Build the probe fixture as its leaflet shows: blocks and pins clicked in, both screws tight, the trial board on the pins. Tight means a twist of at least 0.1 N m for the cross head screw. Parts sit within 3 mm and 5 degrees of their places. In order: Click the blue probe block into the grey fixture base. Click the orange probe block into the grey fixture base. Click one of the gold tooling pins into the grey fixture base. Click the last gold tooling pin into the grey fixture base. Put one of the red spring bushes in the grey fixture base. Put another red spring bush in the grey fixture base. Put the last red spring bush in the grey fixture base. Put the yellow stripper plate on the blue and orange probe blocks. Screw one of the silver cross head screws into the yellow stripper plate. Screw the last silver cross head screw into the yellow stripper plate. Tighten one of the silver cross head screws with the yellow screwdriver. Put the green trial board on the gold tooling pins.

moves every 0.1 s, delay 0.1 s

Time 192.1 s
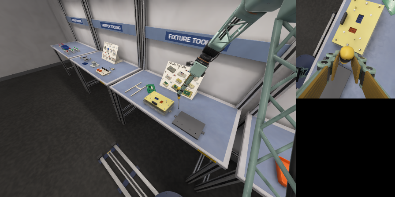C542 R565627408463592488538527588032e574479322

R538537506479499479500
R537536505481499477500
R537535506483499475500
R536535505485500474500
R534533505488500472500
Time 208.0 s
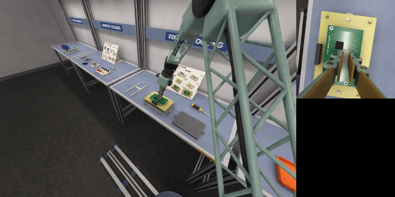C542 R525657427485599506565505575013e543492338

R500501499
R500496499
R499493499
R500493500
R500497500
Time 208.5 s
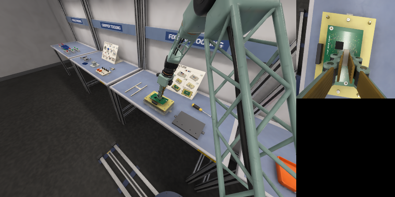C542 R524655426485599507565505576013e543490336

hold
hold
R501500499503501499500
R501501499505501498500
R501500498507500497500
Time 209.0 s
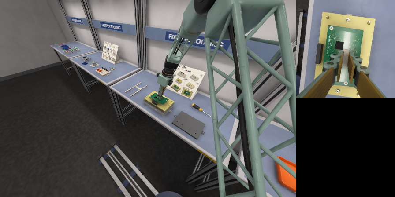C542 R525655426486599509566503575013e543489335

R502500499507500497500
hold
hold
hold
hold
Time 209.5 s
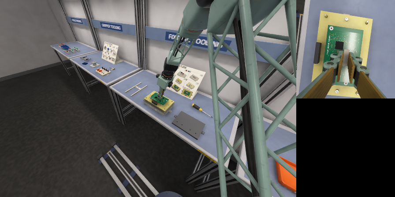C542 R525655425489598516566495575013e541486332

R499502500
R499505499
R499507499
R500506500
R500506501
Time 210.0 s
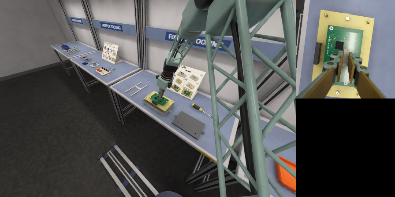C542 R525657425489598516566496575013e541487333

R500505500
R500503500
hold
hold
R500501500500500500515
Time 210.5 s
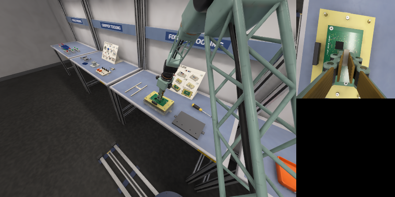C542 R525659425488598516566496575013e541488334

hold
hold
hold
R500499500
R500489500
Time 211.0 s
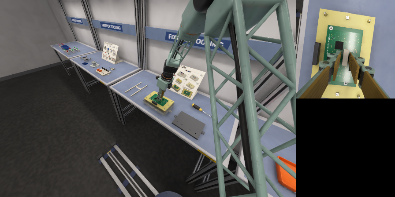C542 R525659425488598516566496575028e541488334

R500476500
R500460499
R499452498
R495448495
R491450490
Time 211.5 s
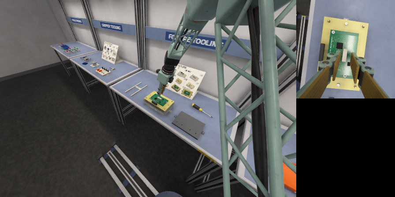C542 R525642425488598516566495575028e542480326

R488461487
R488473487
R492488491499500500500
hold
hold
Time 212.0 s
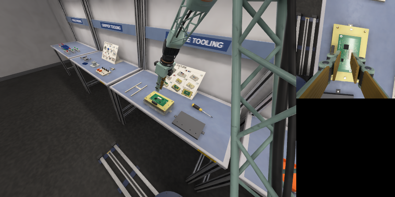C542 R520626419489598517566495575028e540471314

hold
hold
hold
hold
hold
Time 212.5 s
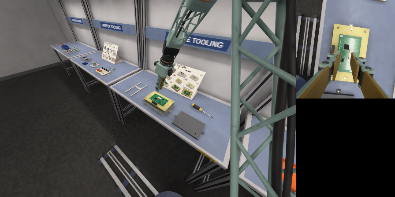C542 R520627419488598516566496575028e540471314

hold
hold
hold
hold
hold
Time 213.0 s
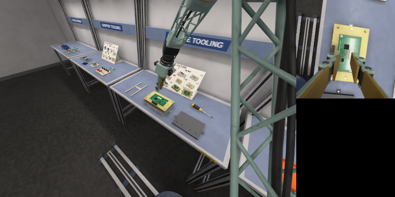C542 R520627419488598516566496575028e540471314

done
